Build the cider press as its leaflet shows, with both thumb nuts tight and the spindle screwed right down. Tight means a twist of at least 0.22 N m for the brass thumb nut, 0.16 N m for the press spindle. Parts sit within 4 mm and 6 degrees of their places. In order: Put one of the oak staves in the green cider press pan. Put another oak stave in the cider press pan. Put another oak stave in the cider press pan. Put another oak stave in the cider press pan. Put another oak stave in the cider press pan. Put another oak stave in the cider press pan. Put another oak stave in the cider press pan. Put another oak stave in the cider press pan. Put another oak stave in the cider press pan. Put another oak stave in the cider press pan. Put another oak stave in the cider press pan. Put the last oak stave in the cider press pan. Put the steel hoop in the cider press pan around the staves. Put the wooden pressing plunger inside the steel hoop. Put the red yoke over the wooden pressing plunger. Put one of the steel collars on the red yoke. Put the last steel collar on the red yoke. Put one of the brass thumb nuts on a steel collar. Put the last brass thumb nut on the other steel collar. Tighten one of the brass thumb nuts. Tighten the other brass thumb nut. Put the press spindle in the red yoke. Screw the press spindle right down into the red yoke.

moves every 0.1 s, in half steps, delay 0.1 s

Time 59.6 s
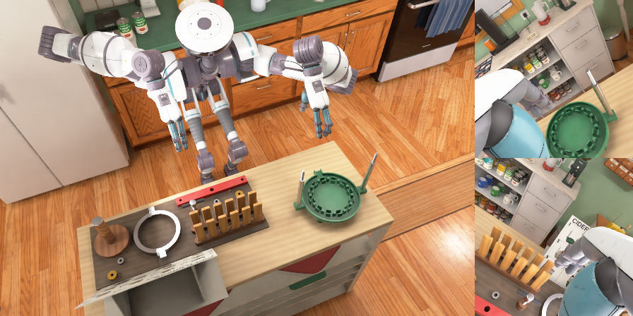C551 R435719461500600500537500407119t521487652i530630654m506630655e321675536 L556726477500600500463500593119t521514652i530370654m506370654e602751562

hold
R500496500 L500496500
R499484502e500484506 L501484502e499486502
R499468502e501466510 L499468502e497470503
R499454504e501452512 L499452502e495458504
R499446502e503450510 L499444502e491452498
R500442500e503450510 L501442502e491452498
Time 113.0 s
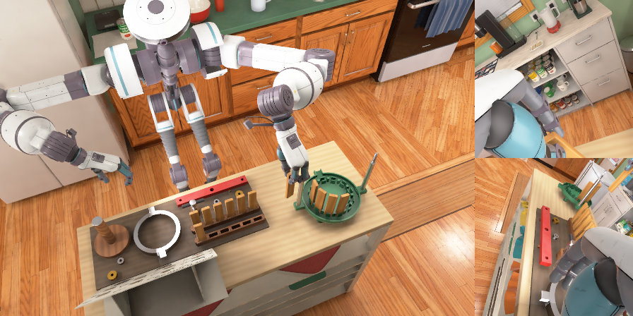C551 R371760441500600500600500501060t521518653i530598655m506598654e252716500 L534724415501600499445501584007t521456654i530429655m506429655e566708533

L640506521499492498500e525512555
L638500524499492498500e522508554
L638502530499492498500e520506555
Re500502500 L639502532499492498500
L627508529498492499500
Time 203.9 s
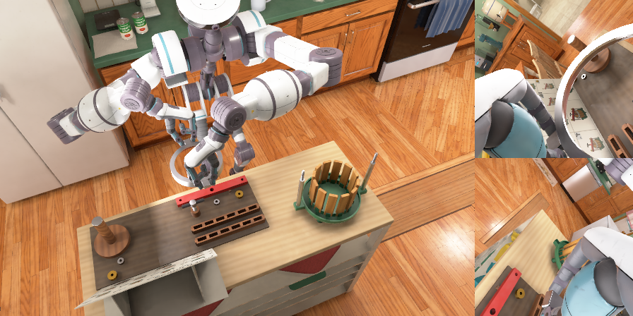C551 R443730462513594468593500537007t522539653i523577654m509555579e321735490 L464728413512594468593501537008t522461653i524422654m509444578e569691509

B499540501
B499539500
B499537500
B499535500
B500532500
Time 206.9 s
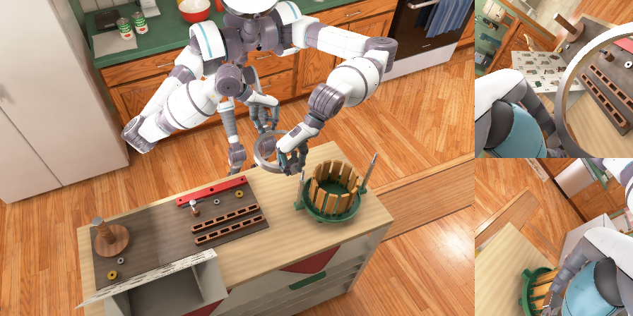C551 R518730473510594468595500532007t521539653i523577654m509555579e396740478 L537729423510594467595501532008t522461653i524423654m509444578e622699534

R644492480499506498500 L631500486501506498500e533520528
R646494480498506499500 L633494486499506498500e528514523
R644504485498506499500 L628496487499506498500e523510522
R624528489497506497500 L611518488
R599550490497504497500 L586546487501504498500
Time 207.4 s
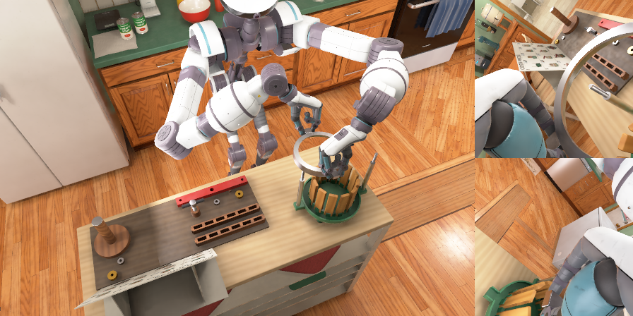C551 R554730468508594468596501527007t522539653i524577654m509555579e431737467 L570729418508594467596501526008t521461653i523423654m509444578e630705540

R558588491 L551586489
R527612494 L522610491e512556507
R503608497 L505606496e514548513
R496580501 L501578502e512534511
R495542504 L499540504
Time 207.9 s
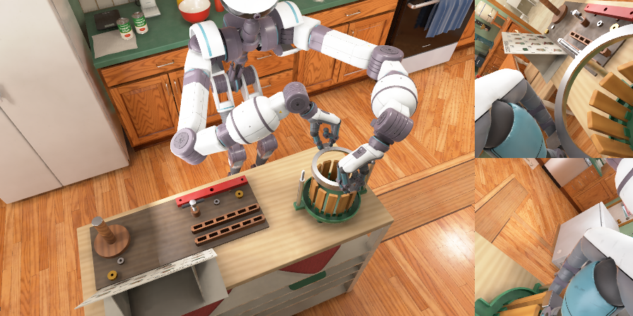C551 R569751466508594467597500525007t522539653i523577654m509555579e440749468 L583749415508594467597500525008t522462653i524423654m509444578e633716542

L499512504
L499498502
hold
R500500500
hold
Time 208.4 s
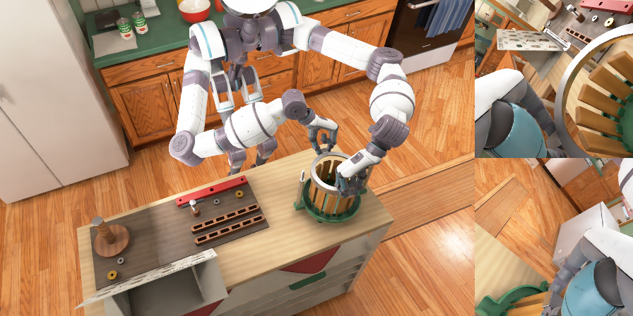C551 R568756467509594467597500525007t521539653i523577654m509555579e438752469 L583754416509594467597500525008t522462653i524423654m509444578e634718543

hold
hold
L498498501
hold
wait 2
R508502500502504501500 L502508499502504501500
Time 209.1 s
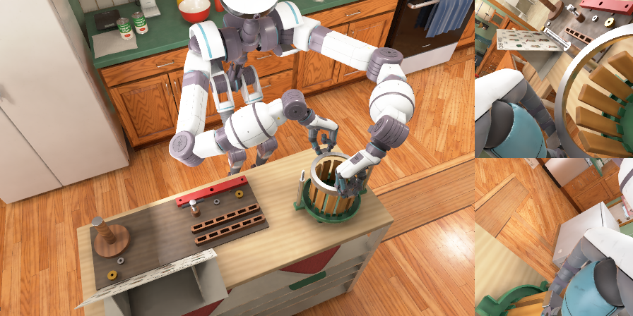C551 R568756467509594467597500525007t521539653i523577654m509555579e438752469 L583755416509594467597500525008t522462653i524423654m509444578e634719543

R514508498506506500500 L505518496505506503500
R514514498 L505524494
R508516498 L503520495
R502514501 L498514499
R499512502 L499512502
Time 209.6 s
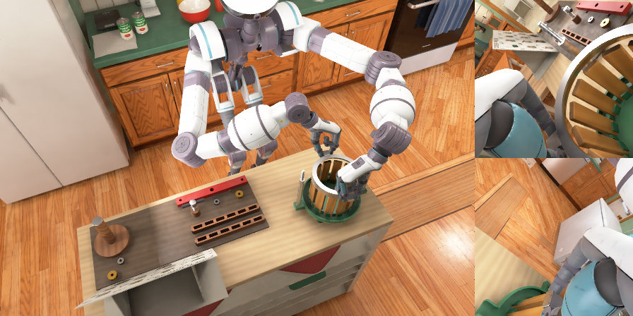C551 R571759466508595469597499522007t521539653i523577654m509555579e440754470 L584759415507595469597500522008t522462653i524423654m509444578e633721541

R499514502 L501512502
R498516501 L502514499
R500518500 L501516498
R500516500 L499518498
hold
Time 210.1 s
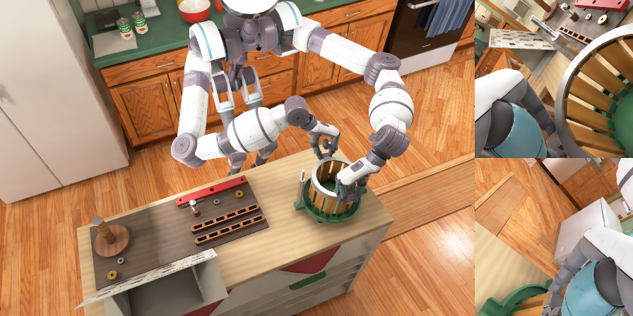C551 R571763466508595469597499522007t521539653i523577654m509555579e439756470 L584763415507595469597500522008t522462653i524423654m509444578e633723541

R501502502
hold
hold
hold
Rt500508498i501492498 L500500500t500492498i501508498
Rt499500500i500499500 Lt501500500i500501500
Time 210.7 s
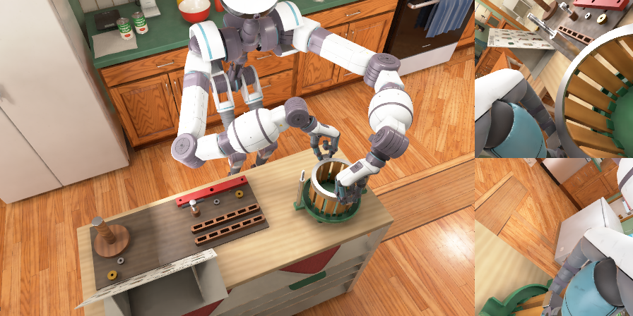C551 R571764466508595469597499522007t521539653i523577654m509555579e439757471 L584764415507595469598500522008t522462653i524423654m509444578e633724541

Rt500499500i500501500 Lt500501500i500499500
hold
Rt500499500i500501500 Lt500500499i500499500
Lt500501500i500499500
Rt500497500i499503500 Lt500503500i500497500
hold
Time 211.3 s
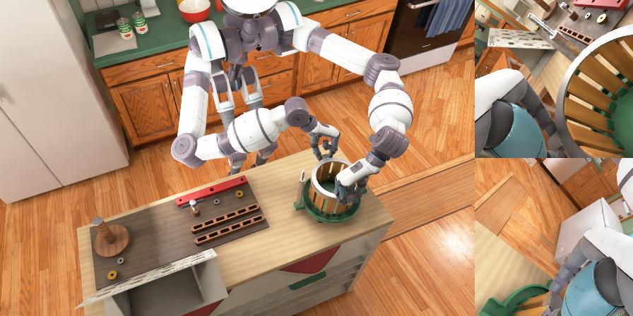C551 R571764467508595469597499522011t521536653i523580655m509555579e439757471 L584764415507595469597500522011t522464653i523421655m509444578e633724541

Rm500500501 Lm500500502
Ri500501500m500499507 Lm500501507
R500498500t501498500i500502500m500500507 Lt499503500i499497500m500502509
R500494500t500494500i499506500m500500507 L500496500t500506500i499494500m500502509e500488500
R500476500t500494500m500500503 L500476500m500500507
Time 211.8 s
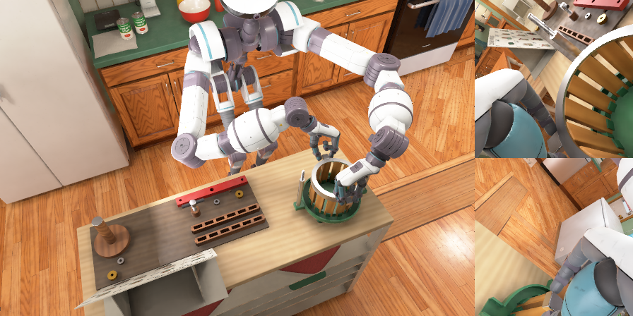C551 R571764467508595469597499522015t521534653i523583655m509554584e439757471 L584764415507595469597500522015t522467653i523417655m509446584e633724541

R502444499500502500500t500496500m500500503 L502446499502498499500t500503500m500499505
R491430497502508499500m500500503e505456488 L506416505504492501500m500500503
R466434489504512499500 L516392512507482504500m500500502
R431456479504516499500m500500503 L536384529511476507500e517438522
R402478466506520498500m500500503 L556398550513474509500e534446544
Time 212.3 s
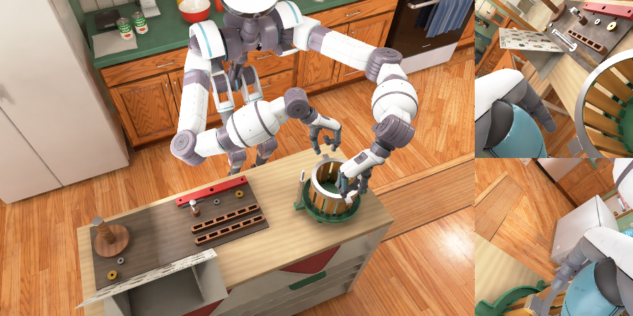C551 R569752466507595470598499518023t521528653i522589655m509554589e439749469 L585749415508596472596501528023t522472653i522412655m509446592e633715541

R383494457506522498500 L577422571512474507500e551460566
R371502457506522498500m500500502 L593450583511474507500e562476584
R367500458506522498500 L599468588511476507500
R362502457506522500500 L599478588512476507500
R363498453506522500500 L594478585512478507500
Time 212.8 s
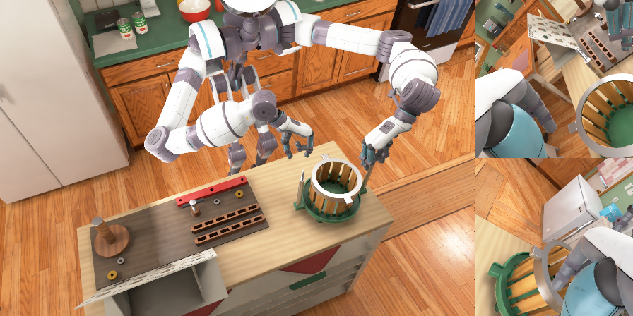C551 R539750456504596473600496500023t521528653i522589655m509554593e411749474 L604731433507598482587503549023t522472653i522412655m509446592e645707558

R363498453506522500500 L595480582512478507500e543492583
R364500455506522498500 L600480583511478507500e540492586
R367502460506522498500 L602478585511478507500e534492582
R368498462506524498500 L602478583510478505500e530494573
R367500460506524500500 L598480579512480505500e523494570
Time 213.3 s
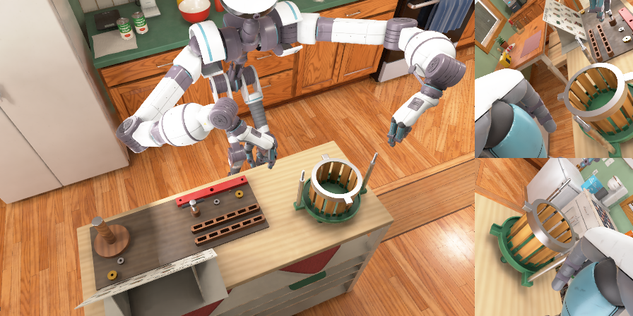C551 R505749446501597477598494481023t521528653i522589655m509554593e381747489 L629726454503600492576503565023t522472653i522412655m509446592e656706579

R364500457506522500500e401460575 L585484571510482505500e519496559
R364500457506522498500e409456579 L564486556507486504500
R364502457506522498500e416454581 L539490534507490502500
R366506454506522498500e427454578 L515494516
R381510456506520498500e444458564
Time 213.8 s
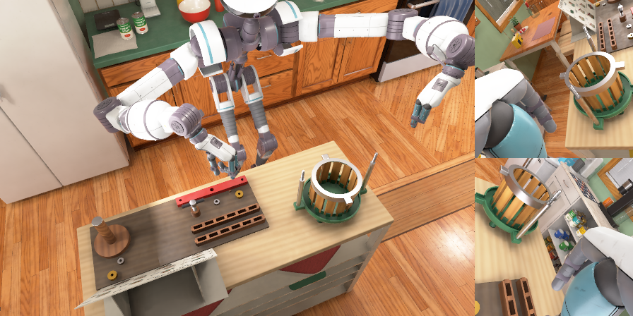C551 R471749436499598482592494462023t521528653i522589655m509554593e357737508 L648722471500600499566501575023t522472653i522412655m509446592e661704593

R406504463504516499500
R441500476502510501500 L501502498500500500500
R474498489
hold
hold
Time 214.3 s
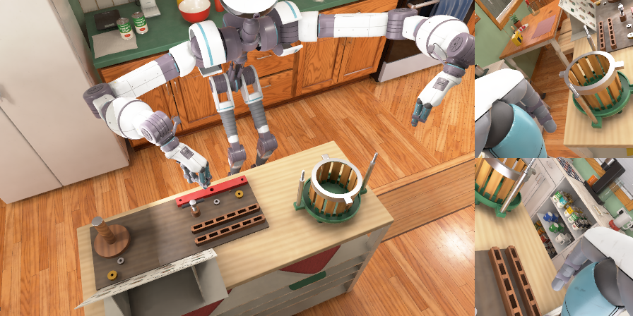C551 R451750428498599486587495451023t521528653i522589655m509554593e348730519 L648722471500600500565500576023t522472653i522412655m509446592e661705593

hold
hold
Rt500495501i500506501m499501505
Rt500483502i502519502m499504524
Rt500471502i505530501m497529551
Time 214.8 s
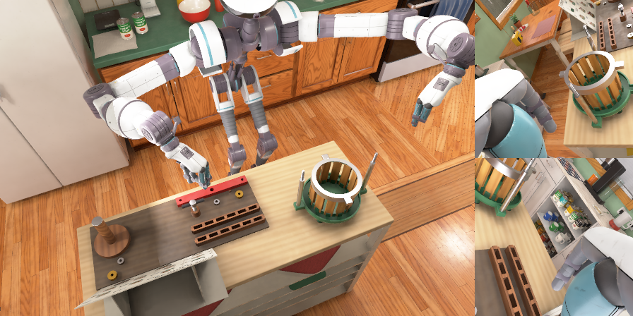C551 R451750428498599486587495451024t521527653i522590655m509554594e348730519 L648722471500600500565500576023t522472653i522412655m509446592e661705593

Rt501468499i504532497m496566554
Rt501477497i506521497m498563536
Rt500485496i504512497m501543511
Rt500492498m501520500
Rm500511500
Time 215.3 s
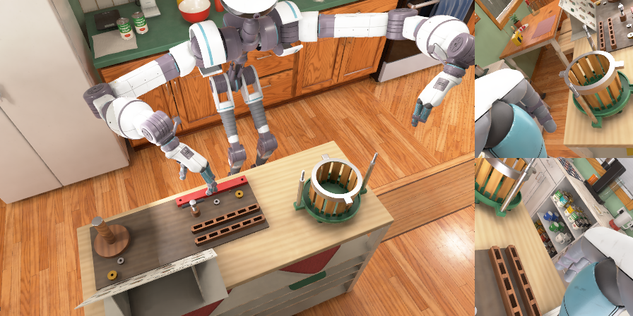C551 R451750428498599486587495451113t521490653i529628654m505619655e348730519 L648722471500600500565500576023t522472653i522412655m509446592e661705593

hold
R484500496500502500500t500509501i500493501m500493500
R458498485502508499500t500512502i500489502m500489500
R423494473503512497500t500512501i500487501m500489500
R397494462505516496500t500510500i500489500m500491500
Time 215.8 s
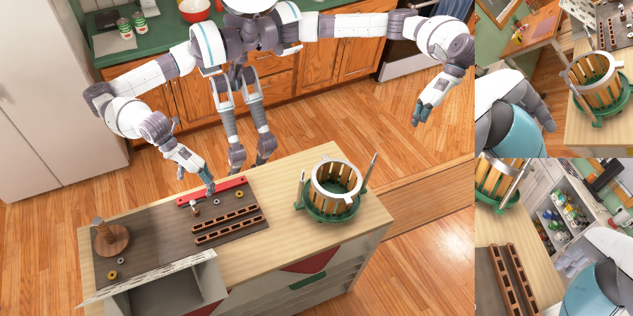C551 R447750427497599486586495449109t522493653i530623654m506622655e346729521 L648722471500600500565500576023t522472653i522412655m509446592e661705593

R379492457506520498500t500510500i500490500m500491500
R374490454504522499500t500510500i500490500m500489500
R374488456504522499500t500511500i500489500m500489500
R375488460504520499500t500511500i500489500m500489500
R376494461504520499500t500510500i500491500m500489500
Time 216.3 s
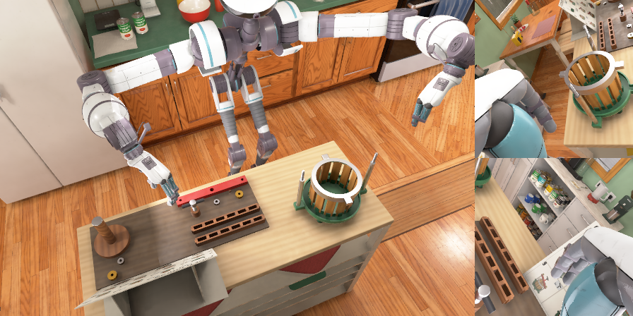C551 R418748417498600490576495436077t522509653i530606655m506607655e341721530 L648722471500600500565500576023t522472653i522412655m509446592e661705593

R374502462504520499500t500503500i500496500m500495500
R375504460506520498500t500502500i500497500m500496500
R374502456506522500500t500502500
R376500455504522501500t500501500i500498500
R377498459504520501500t500506499i500494499m500497499
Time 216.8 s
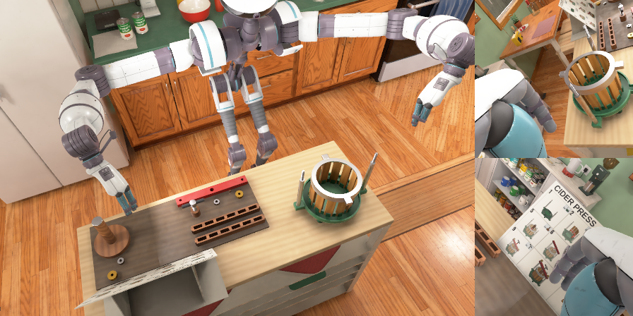C551 R387747408499600496564497423059t522517653i529597655m506597655e339718534 L648722471500600500565500576023t522472653i522412655m509446592e661705593

R389504464504518499500t500502500i501500500m500500499
R410516470504518499500t500501500i500501500
R439534478502516501500m500501500
R469548488502512501500i500501500
R491546497501508502500
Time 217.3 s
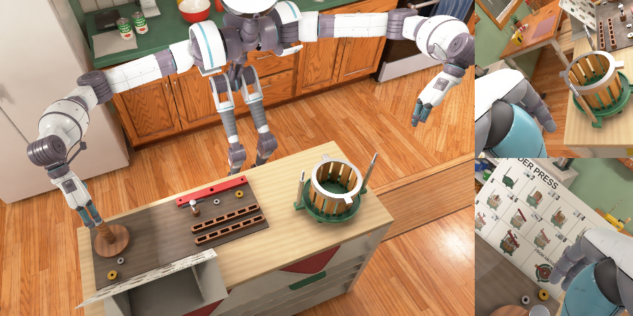C551 R362750400501600499551499414055t522520653i530596655m506596654e341722530 L648722471500600500565500576023t522472653i522412655m509446592e661705593

R500524500
R502506501
hold
hold
R502524501
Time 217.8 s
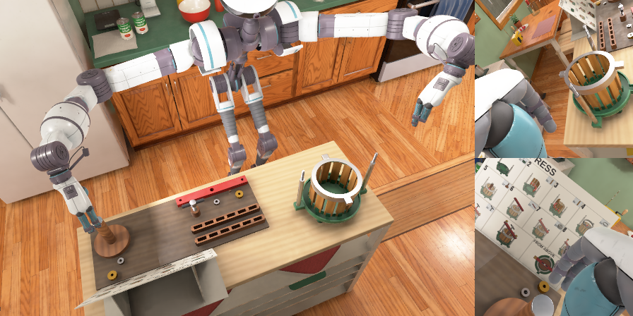C551 R361756399500600500548500412056t522520653i530596655m506596654e340721531 L648722471500600500565500576023t522472653i522412655m509446592e661705593

R505546503
R506558505
R503548503t500502500i500498500m500499501
R501532502t500505500i500495500m500496501
R500516500i500495500m500495500
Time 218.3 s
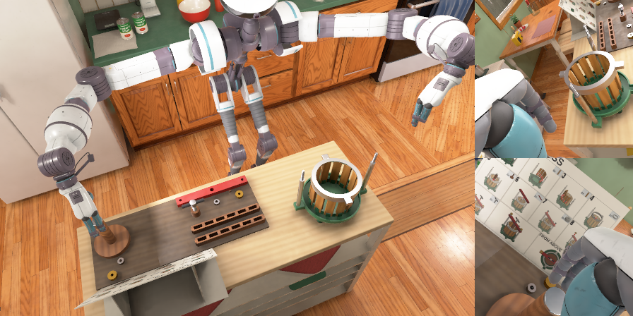C551 R361766400500600500548500412055t522520653i530596655m506596654e339719533 L648722471500600500565500576023t522472653i522412655m509446592e661705593

Rt500501500i500499500m500499500
Rt500506499i500497499m500498499
R500500500t500501500i500498500m500498500
Rt500504500i500495500m500495500
Rt500503500
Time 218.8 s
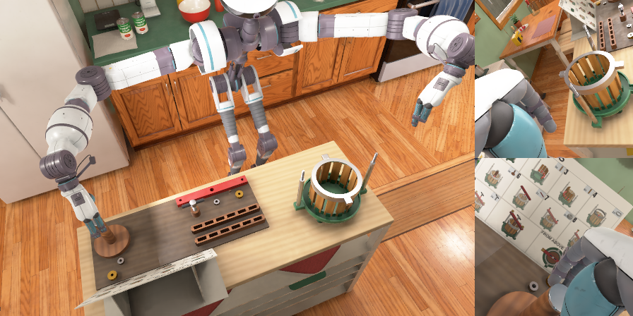C551 R361768400500600500548500412044t522527653i530590654m506592654e339719533 L648722471500600500565500576023t522472653i522412655m509446592e661705593

Rt500504500i500496500m500495500
Rt500504500i500495500m500495500
Rt499503500m500495500
Rt499504500i500495500m500495500
Rt500499500i500501500m500495500
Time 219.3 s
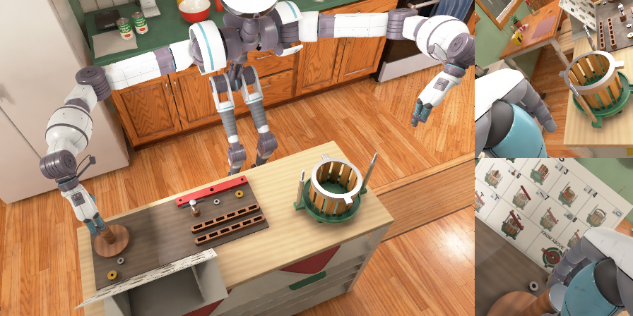C551 R361768400500600500548500412033t522530653i530585655m506584654e339719533 L648722471500600500565500576023t522472653i522412655m509446592e661705593

Rt500503499i500497499m500499499
Rt501513497i500492498m500497498
Rt501518496i500489497m500496498
Rt501516496
Ri499489497m500495498
Rt501516496
R500480500i499488497
R499448498t501517496m501495499
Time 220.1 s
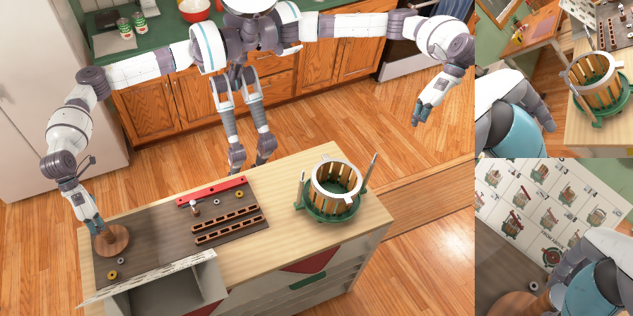C551 R361768400500600500548500412029t521533653i530583654m505582654e339719533 L648722471500600500565500576023t522472653i522412655m509446592e661705593

R506406498500498500500t502518496i500487497m501494499
R515374502t502521494i500485496m501493498
R524360505t502522494e518516463
R530358504e526518453
R540362507501498502500e533514442
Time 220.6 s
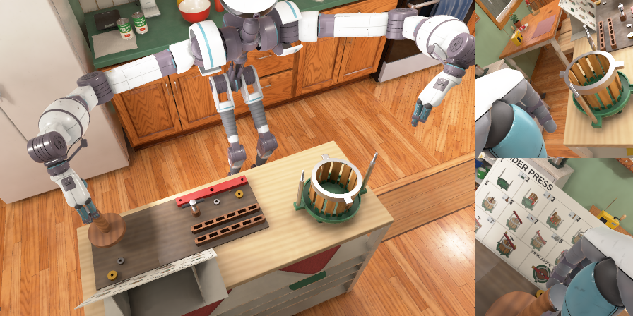C551 R364742400500600500549500413029t521533653i530583655m506582654e341722529 L648722471500600500565500576023t522472653i522412655m509446592e661704593

R553362511e540512436
R570360517
R587380520502498499500
R603396524
R614410525500498500500
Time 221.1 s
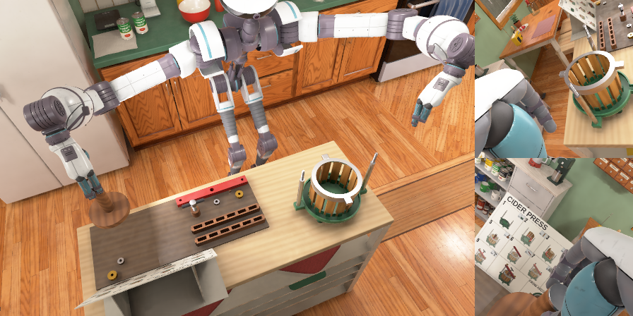C551 R380711403500600500550500413029t521533653i530583655m506582654e350723515 L648722471500600500565500576023t522472653i522412655m509446592e661705593

R622424525501498502500
R626434523e549490446
R632446522500496500500e549490448
R633458521e549494452
R636474524e550496452
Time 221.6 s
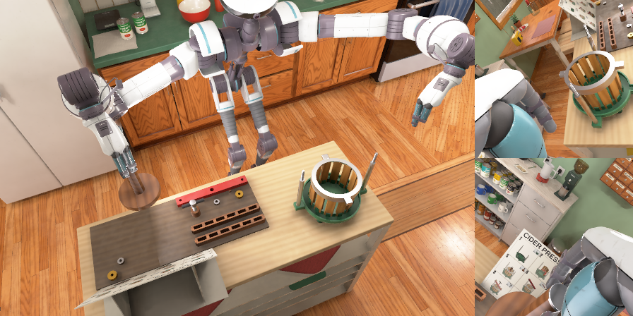C551 R411694409499600500551500414029t521533653i530583655m506582654e361721501 L648722471500600500565500576023t522472653i522412655m509446592e661705593

R636484529e548496457
R639492532502498499500
R641492533
R645494532e560492455
R643498531e547480467
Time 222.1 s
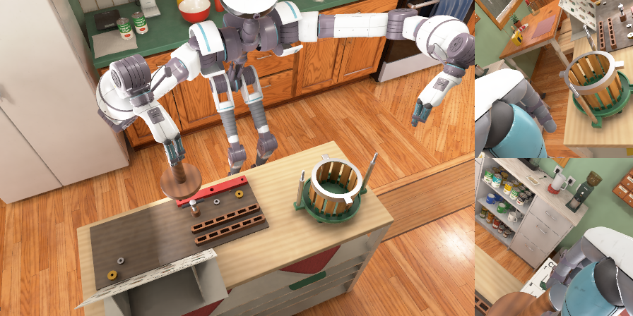C551 R446692416499600500552501415029t521533653i530583655m506582654e374721490 L648722471500600500565500576023t522472653i522412655m509446592e661705593

R638500530499498498500e552480466
R633498527e565488460
R635500525e575486457
R641500525500498500500e567466466
R643500527e573468466
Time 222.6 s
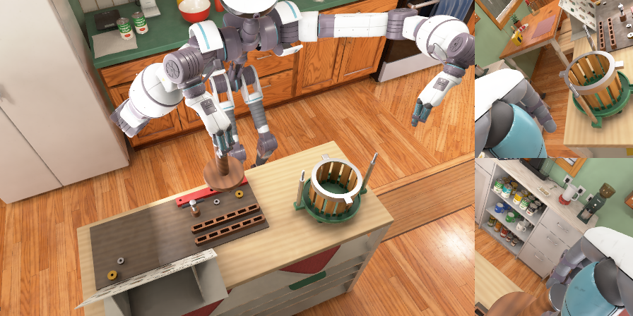C551 R480692423500600500553500415029t521533653i530583655m506582654e390717480 L648722471500600500565500576023t522472653i522412655m509446592e661705593

R640500530e582476466
R638502528499498498500
R635498527
R636500524
R641496525
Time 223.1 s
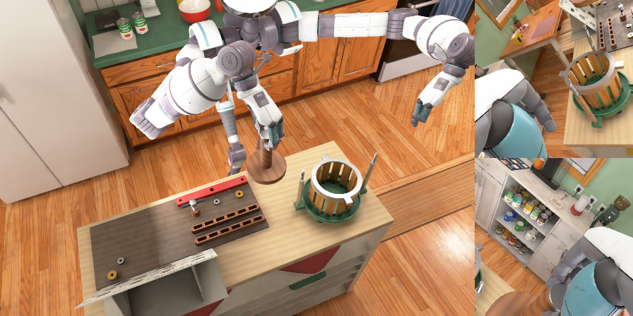C551 R515693429499600500554501416029t521533653i531583655m506582654e412711471 L648722471500600500565500576023t522472653i522412655m509446592e661704593

R643496527500498500500e613474481
R642494529e613472488
R638498528e608476493
R635506527498498499500e608482497
R630520524e602494501
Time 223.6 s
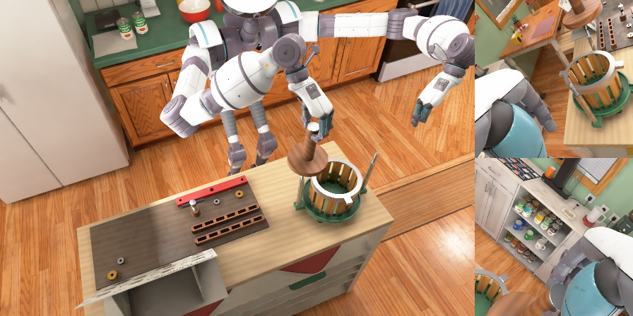C551 R551693435499600501555501416029t521533653i531583655m506582654e441705466 L648722471500600500565500576023t522472653i522412655m509446592e661704593

R624540526e588510503
R602576522499498498500t503522494i499485496e569534501
R573602516e537554497
R540606509e507562496
R514594504e488558495
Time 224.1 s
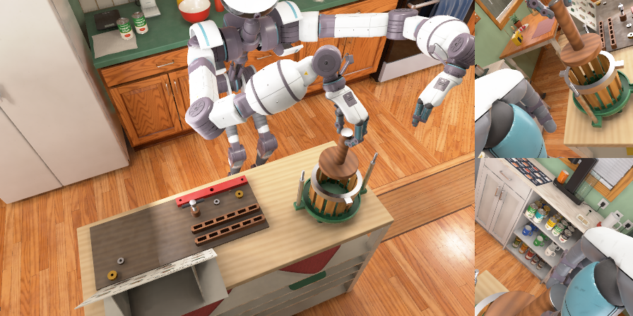C551 R577709441499600500556501417029t522533653i531583655m506582654e461709466 L648722471500600500565500576023t522472653i522412655m509446592e661705593

R499560504
R497528503
hold
hold
hold
